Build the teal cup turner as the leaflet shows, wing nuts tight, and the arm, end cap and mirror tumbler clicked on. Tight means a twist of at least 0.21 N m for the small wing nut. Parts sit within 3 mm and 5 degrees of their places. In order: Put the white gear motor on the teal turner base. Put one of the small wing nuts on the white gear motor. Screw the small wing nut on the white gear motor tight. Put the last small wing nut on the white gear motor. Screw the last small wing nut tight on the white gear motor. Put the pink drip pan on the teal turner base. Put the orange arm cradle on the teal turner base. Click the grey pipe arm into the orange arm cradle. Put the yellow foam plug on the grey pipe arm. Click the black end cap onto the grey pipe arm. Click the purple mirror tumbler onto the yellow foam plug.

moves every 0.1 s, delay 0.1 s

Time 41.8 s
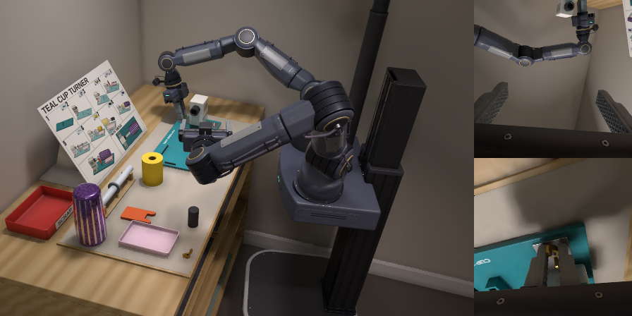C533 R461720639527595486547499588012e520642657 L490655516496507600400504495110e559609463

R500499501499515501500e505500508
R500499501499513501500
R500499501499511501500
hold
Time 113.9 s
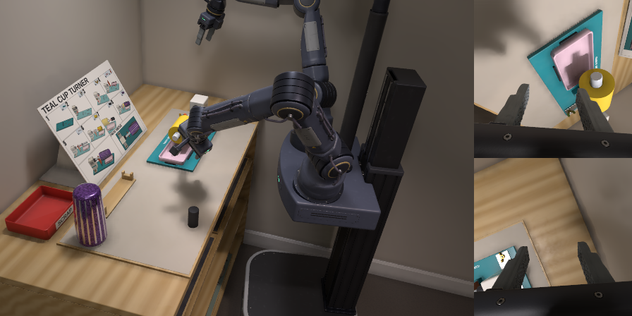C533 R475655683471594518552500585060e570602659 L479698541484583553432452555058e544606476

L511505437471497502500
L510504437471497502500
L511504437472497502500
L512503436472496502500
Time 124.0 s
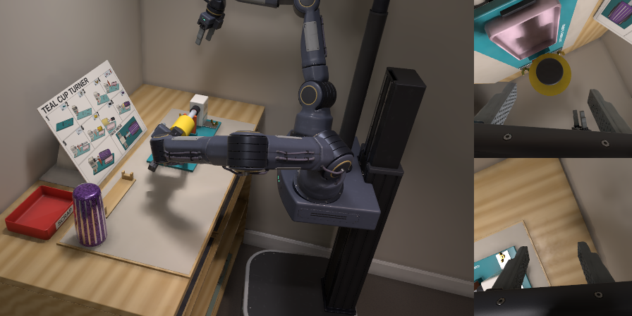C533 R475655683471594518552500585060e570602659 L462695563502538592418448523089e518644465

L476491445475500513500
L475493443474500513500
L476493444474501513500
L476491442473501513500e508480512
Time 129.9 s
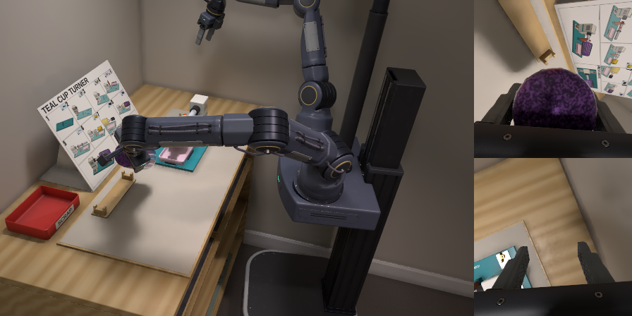C533 R475655682471594518552500585060e570602659 L440684514480568571440434546076e529630463

L527508546529502491500
L523518537526502492500
L518527530521502493500e492545482
L511530517513501496500e492539488
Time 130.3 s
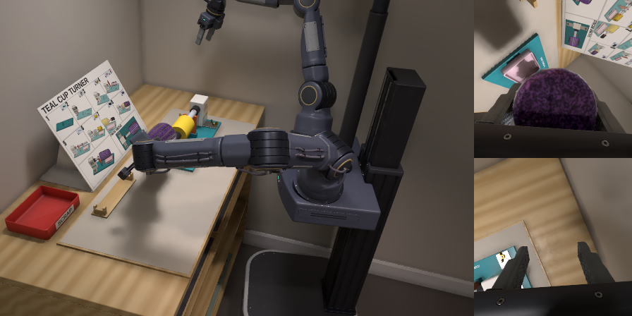C533 R475655682471594518552500585060e570602659 L450689531489538592433429521076e527643455

L506529508
L505525508502500500500
L505520513
L505513520500500500500
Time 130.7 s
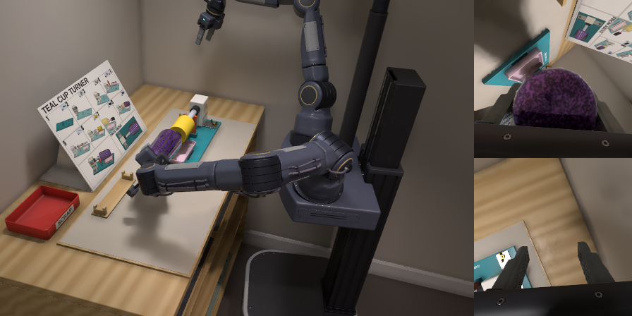C533 R475655682471594518552500585060e570602659 L453700536490530595431429516076e525652454

L506506525
L507502527
L506501524
L504500515
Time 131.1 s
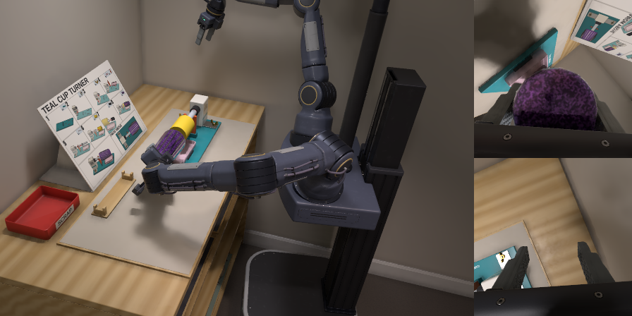C533 R475655683471594518552500585060e570602659 L454704545490531595431430516076e523653456

hold
hold
L501498499
L501498500
L502498502501501500500
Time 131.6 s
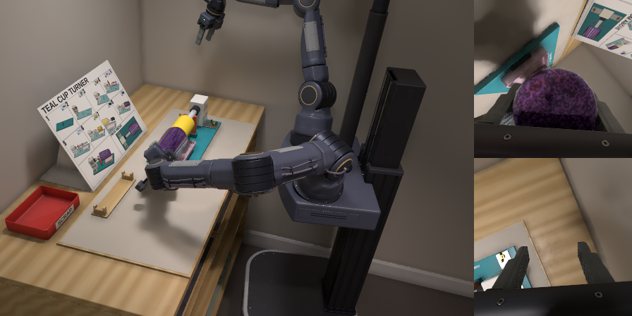C533 R475655682471594518552500585060e570602659 L455704549490531595431430516076e522653457

L502498504502501500500
L502498506502501500500
L503498506
L503498506
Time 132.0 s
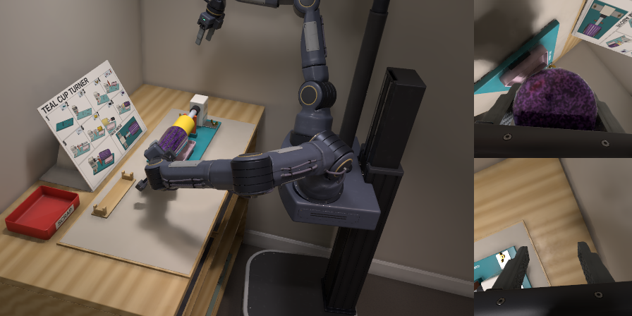C533 R475655682471594518552500585060e570602659 L456704551492529595431429516076e521654457

L503498505
L503499504
hold
hold
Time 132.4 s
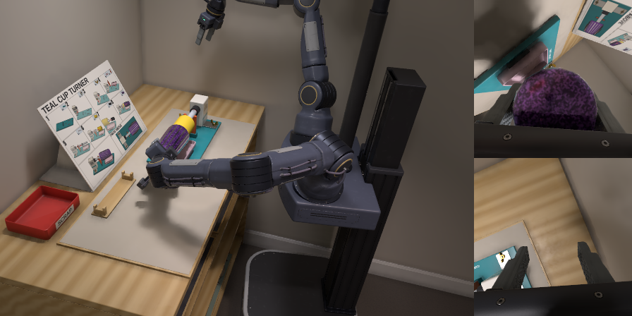C533 R475655683471594518552500585060e570602659 L456704552492529595431429516076e521654457

L501498500
hold
L502499504
L504499513
L506499521
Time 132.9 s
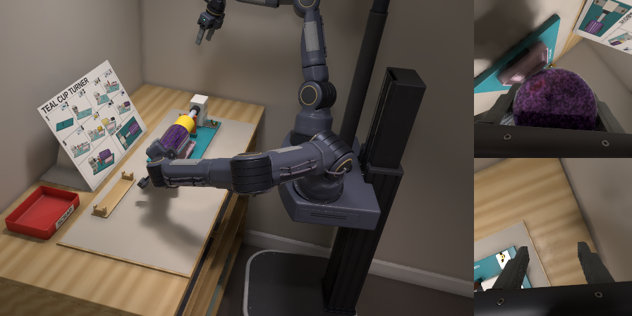C533 R475655682471594518552500585060e570602659 L457704554492529595431429516076e520654458

L506499523
L506499523
L505499522
L506499522
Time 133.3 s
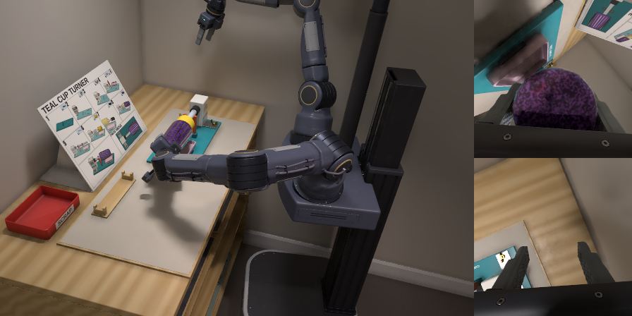C533 R475655683471594518552500585060e570602659 L459704563492529595431429516076e517654461

L506499522
L506498517
L504498508
hold
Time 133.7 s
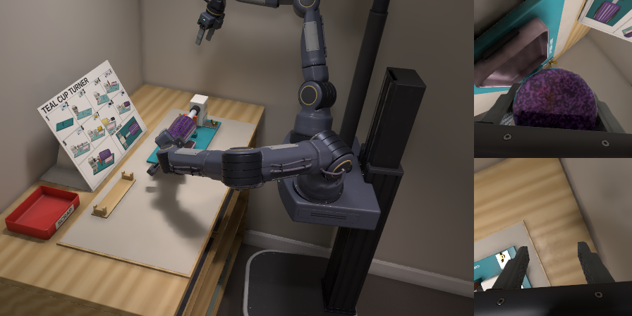C533 R475655683471594518552500585060e570602659 L461704571492529595431429516076e515654464

hold
hold
L501499500
L501499502
L501499504
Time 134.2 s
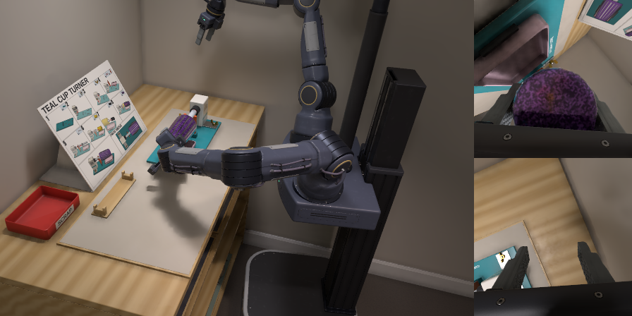C533 R475655683471594518552500585060e570602659 L461704572492529595431429516076e515654464

L501499506
L502499506
L503499506
L503498506
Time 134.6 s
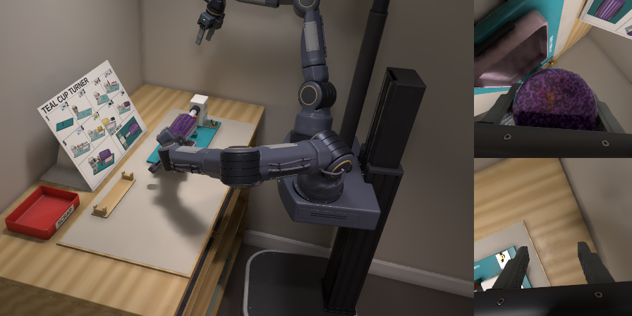C533 R475655683471594518552500585060e570602659 L461704574492529595431429516076e514654465

L503498506e498505501
hold
hold
L503498505
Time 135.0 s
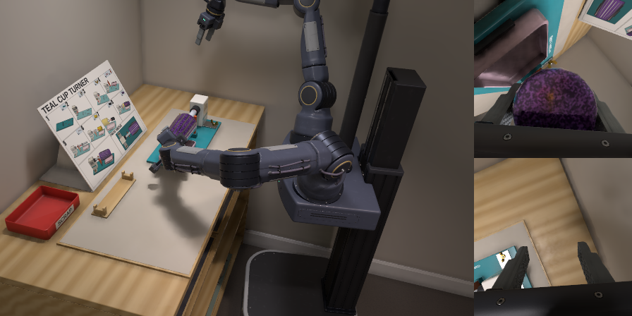C533 R475655682471594518552500585060e570602659 L461704574491529595431429515076e514655465

hold
L503498504
L502498500
L502498497
hold
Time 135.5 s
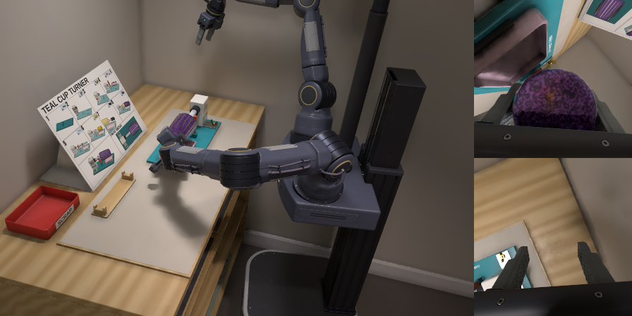C533 R475655683471594518552500585060e570602659 L461704574491529595431429515076e514656465

hold
hold
L501499498500501500520
hold
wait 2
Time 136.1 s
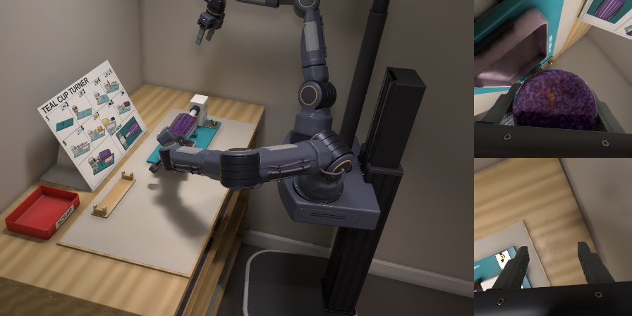C533 R475655683471594518552500585060e570602659 L461704574491529595431429515077e514656464

hold
hold
L503496499
L510485497
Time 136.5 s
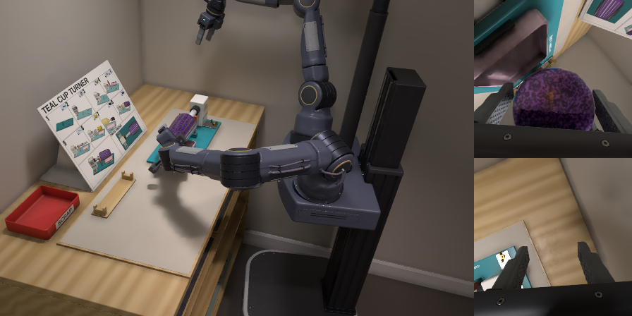C533 R475655683471594518552500585060e570602659 L461703573492529595431429515096e515655464

L518474495499501501500
L526467493497502502500
L531465491494504505500
L535468487488508510500
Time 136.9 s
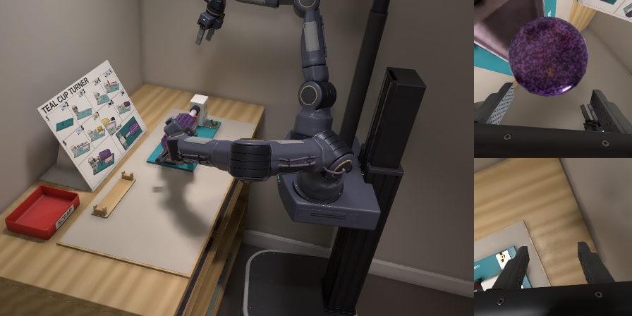C533 R475655683471594518552500585060e570602659 L471691571493533594434428520096e523642461

L538472483483512514500
L539475482480514515500
L537478482480514515500
L531482485483512513500
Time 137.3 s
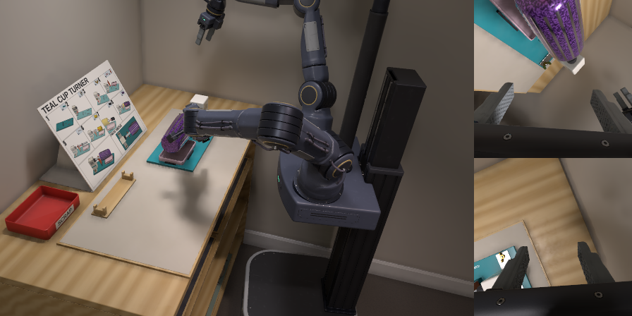C533 R475655683471594518552500585060e570602659 L484682564499553585453425546096e534623463

L523488489488509509500
L512494494494505505500
hold
hold
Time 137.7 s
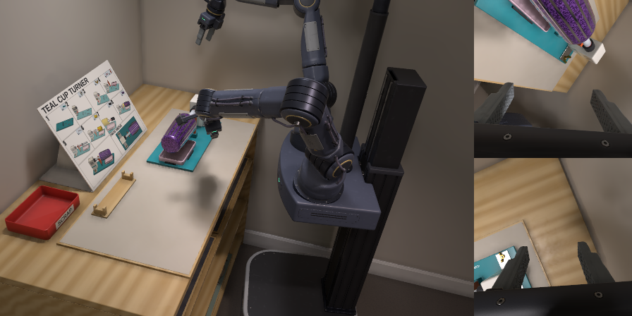C533 R475655683471594518552500585060e570602659 L491678560500564577467428561096e546610468

hold
hold
hold
hold
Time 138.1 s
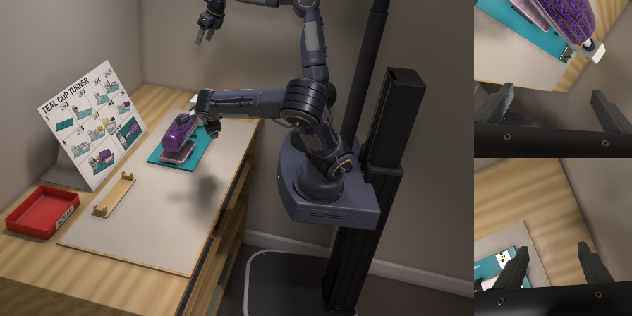C533 R475655683471594518552500585060e570602659 L491678560500564577467428561096e546610468

hold
hold
hold
hold
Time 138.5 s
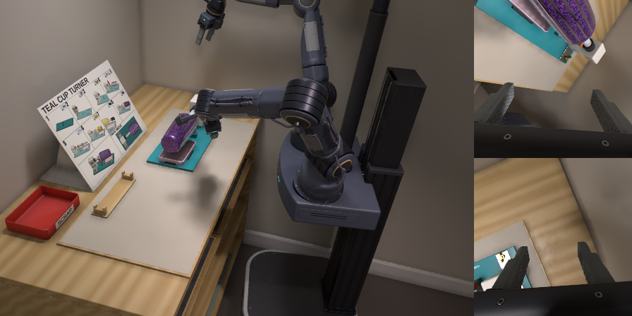C533 R475655683471594518552500585060e570602659 L491678560500564577467428561096e546611468

done
